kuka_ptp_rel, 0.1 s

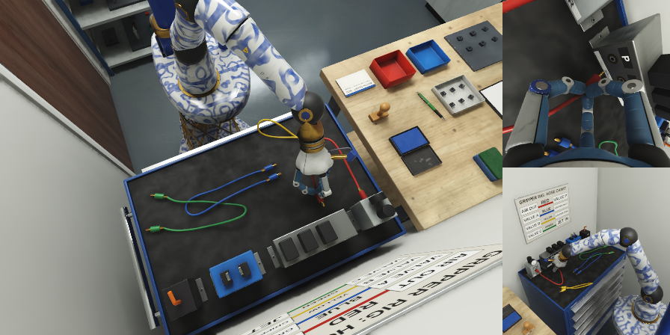R joints -3 26 23 95 -46 34 115, 651 158 49, 59 -3 -80, 38 -88 30, 3, tips 0 -9 133, 7 4 128, -9 8 133. Torso joints 489. Base. Camera 767 -82 786, -33 13 -94, 40 92 -1

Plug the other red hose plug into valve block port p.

PTP_REL {A1 0.28, A2 0.33, A3 0.28, A4 -0.48, A5 -0.24, A6 -0.06, A7 0.02}
GRIP(0.0)
SET_thumb({thumb_x 0.0, thumb_y -1.2, thumb_z 1.0})
SET_index({index_x 1.1, index_y 1.0, index_z 1.8})
SET_middle({middle_x -1.4, middle_y 0.9, middle_z 1.3})
